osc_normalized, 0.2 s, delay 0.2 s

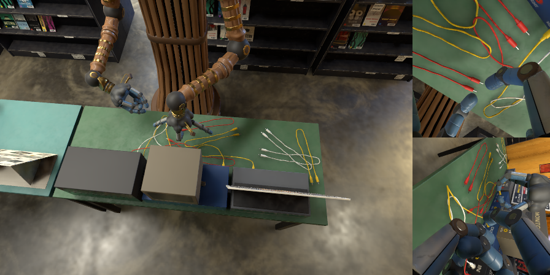R 465 -85 948, 26 86 -43, 86 0 51, 0, tips 0 16 154, 17 1 179, 0 -24 111, -17 0 179. L 553 130 905, -2 -1 -100, 100 -5 -2, 26, tips 0 22 163, 146 0 158, 0 -23 163, -145 0 158. Base. Camera 1104 346 2061, -41 -7 -91, -11 99 -3

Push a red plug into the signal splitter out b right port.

[0.022, 0.030, -0.004, -0.111, -0.070, 0.158, 1.00, 0.000, 0.000, 0.000, 0.000, 0.000, 0.000, 0.000, 0.000, 0.000, 0.000, 0.000, 0.000, -0.060, 0.098, 0.017, -0.028, 0.052, 0.200, 0.74, 0.000, 0.000, 0.000, 0.000, 0.000, 0.000, 0.000, 0.000, 0.000, 0.000, 0.000, 0.000, 0.000, 0.000, 0.000]
